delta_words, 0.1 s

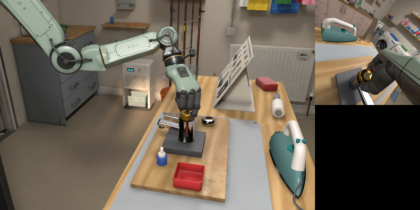R 103 456 928, -1 100 0, 43 0 -90, 26, tips 19 25 149, 19 88 150, 8 52 81, -13 48 72. Base. Camera 607, 0 42 91, 100 0 0

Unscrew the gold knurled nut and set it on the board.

R away 1 ccw 19 close 15t501516497i503481496m500500496r500501497 B500500500
